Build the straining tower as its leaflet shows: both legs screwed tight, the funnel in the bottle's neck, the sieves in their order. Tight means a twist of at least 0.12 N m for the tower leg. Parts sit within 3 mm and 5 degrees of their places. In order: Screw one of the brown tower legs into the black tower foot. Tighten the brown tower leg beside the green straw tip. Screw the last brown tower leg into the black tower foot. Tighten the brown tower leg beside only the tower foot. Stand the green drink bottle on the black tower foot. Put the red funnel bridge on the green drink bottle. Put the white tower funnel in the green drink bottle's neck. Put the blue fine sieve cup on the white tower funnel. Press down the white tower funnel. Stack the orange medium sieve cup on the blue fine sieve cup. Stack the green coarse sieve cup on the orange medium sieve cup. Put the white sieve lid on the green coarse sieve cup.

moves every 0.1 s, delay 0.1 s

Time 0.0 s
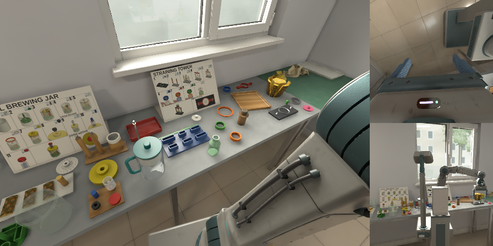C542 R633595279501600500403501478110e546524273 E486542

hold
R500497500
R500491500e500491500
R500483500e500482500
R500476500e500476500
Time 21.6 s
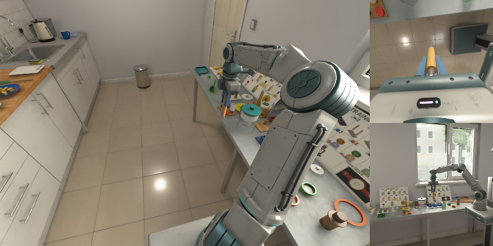C542 R548611403500600500518500402021e564542317 E486542

B444501490
B449500491
B454500492
B460500493
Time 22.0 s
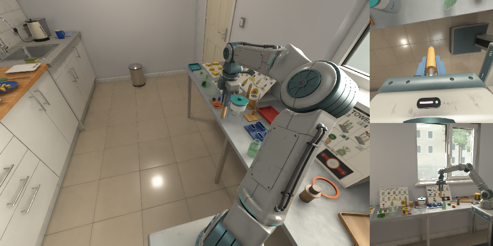C542 R548611403500600500518500402021e564542317 E486542

B467500492
B474500494
R500500501 B480500496
B486500497
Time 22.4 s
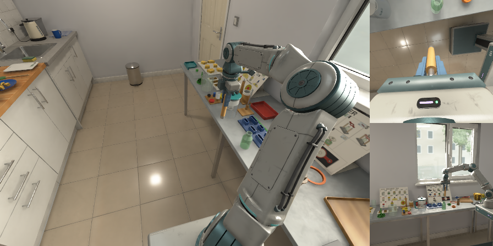C542 R548611403500600500518500402021e564542317 E486542

hold
hold
hold
hold
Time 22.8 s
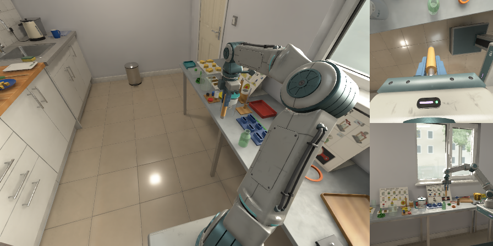C542 R548611403500600500518500402021e564542317 E486542

hold
E495501
E476503
E445506
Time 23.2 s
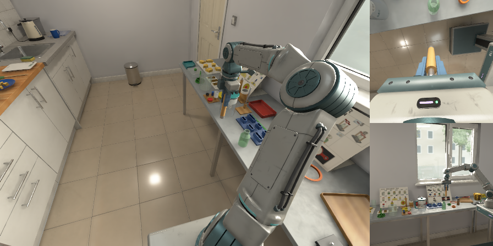C542 R544611404500600500520500402021e562542319 E485543

E410509
E379513
E360515
E355516
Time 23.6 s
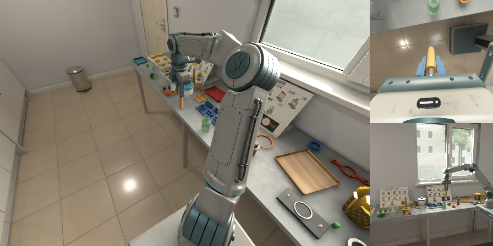C545 R468610408500600500559500419021e520541337 E461545

E365514
E389512
E425508
hold
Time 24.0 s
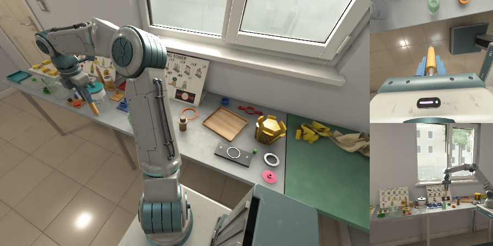C548 R387609372500600500590500457021e466540335 E432548

hold
hold
hold
hold
hold
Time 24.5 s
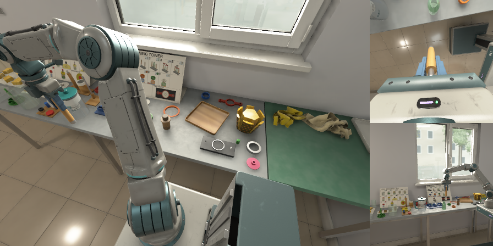C548 R379609365500600500593500463021e460540333 E428549

R503500500
R515501499500501500500
R532503498500502500500
R549505497500503500500
R560507497500503500500
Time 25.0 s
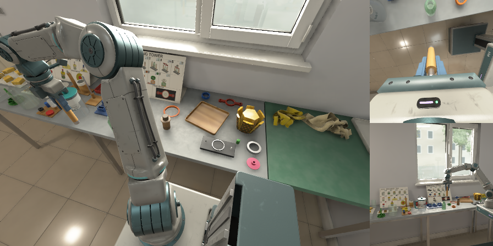C548 R387610364500600501592501461021e469535327 E428549

R567509497500504500500
R571510496499504500500e535479458
R571509498499504499500e528482455
R570508500500504499500e517484453
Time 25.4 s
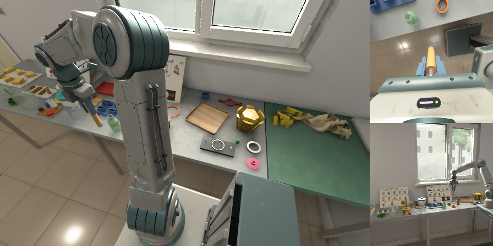C548 R414614363499600500590501456021e483526310 E428549

R569508500500504499500
R569508498500504500500
R569508498500505500500
R568507497500505499500
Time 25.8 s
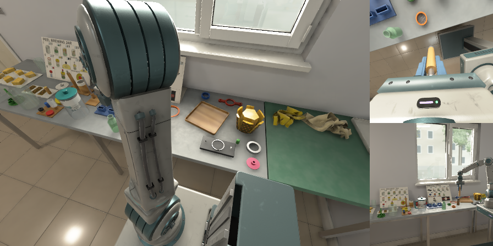C548 R442618362499600500587501451021e479521289 E428549

R567506498500504499500
R567506499500504499500
R569507498500504500500
R570508498500504500500
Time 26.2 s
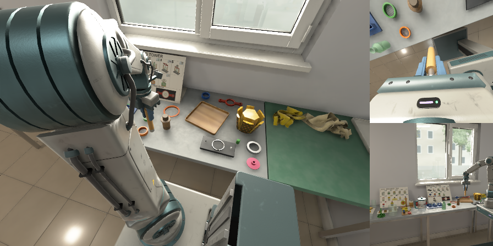C548 R470621361499600501584501445021e472520283 E428549

R570508498500504499500
R569508498499504499500
R568508497500504499500
R567509497500504499500
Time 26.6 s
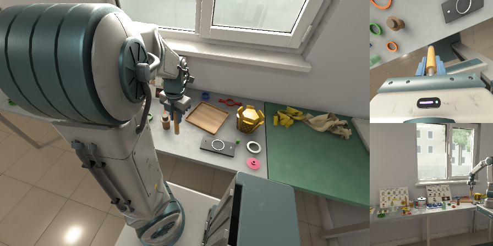C548 R498624360499600500581501441021e481520286 E428549

R567509497500504499500e538504510
R568509498500504500500e544506510
R570508498500504500500e545508508
R569509498500504499500e544510508
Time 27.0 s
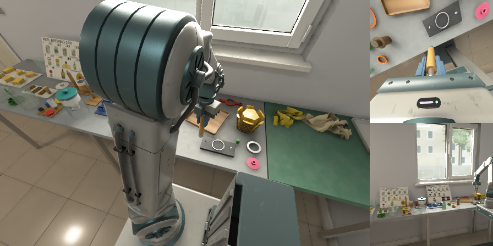C548 R525628359499600500577501436021e497523290 E428549

R567510499500504499500e545513507
R565514499500504499500
R556525499500503499500
R545534499500502499500
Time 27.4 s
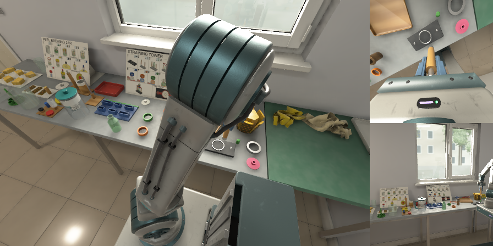C548 R552633357499600500573501432021e515529293 E428549

R529531500
R517522500500501500500
R507512501
R503506500
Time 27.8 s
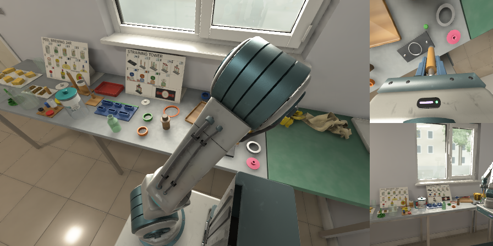C548 R563644357499600500572501431021e525534296 E428549

hold
hold
hold
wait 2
R494513509
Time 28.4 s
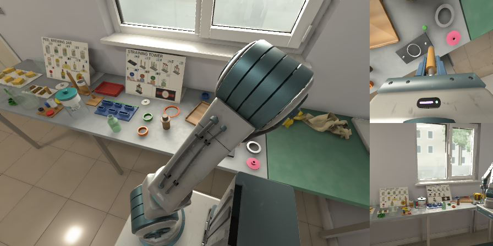C548 R564645357500600500572500431021e525534296 E428549

R489526517
R490531516500500499500
R495524509
R498514502
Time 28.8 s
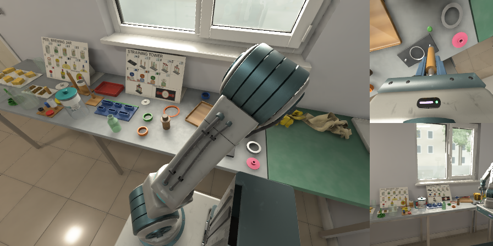C549 R560654362500600500572500431021e529538302 E428549

R500506501
R501502500
R500501500
R500501500
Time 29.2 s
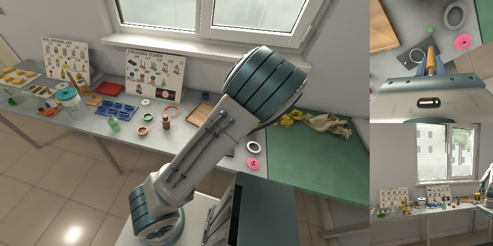C548 R560657362500600500572500430021e530539303 E428549

R500502500
R500503500
R500504501
R500504501
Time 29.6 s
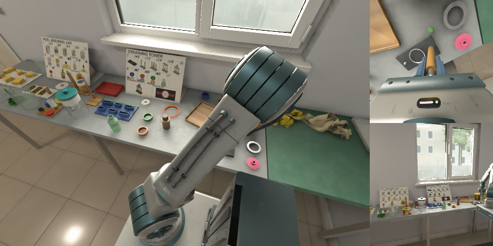C548 R560658362500600500572500430021e531540304 E428549

R500503501
hold
hold
hold
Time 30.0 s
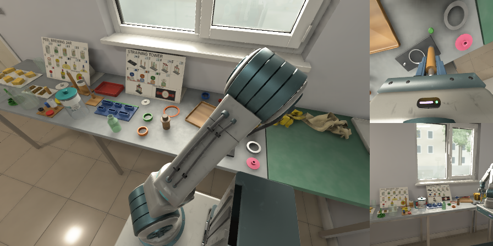C548 R560659363500600500572500430021e531540304 E428549

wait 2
R499501501500512500500
R499501501500526500500
R499501501500542500500
R499501502500553500500e490498511
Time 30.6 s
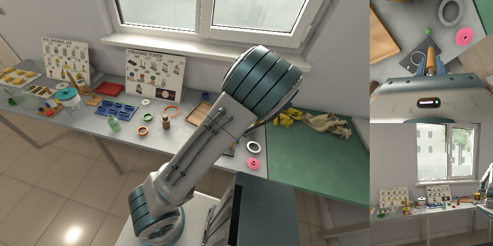C548 R560659363500600500546500411021e529539306 E428549

R499501502500560500500
R499501502500562500500
R499500502500562500500
R500500501501561500500
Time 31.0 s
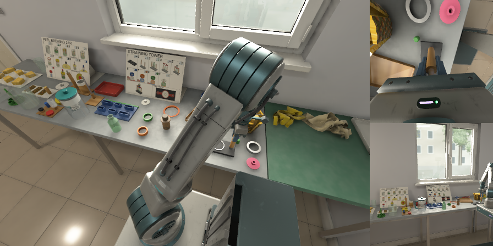C548 R561659363501600500464500407021e523538311 E428549

R500500501501561500500
R500500501501562500500
R500501501501562500500
R500501500501561500500
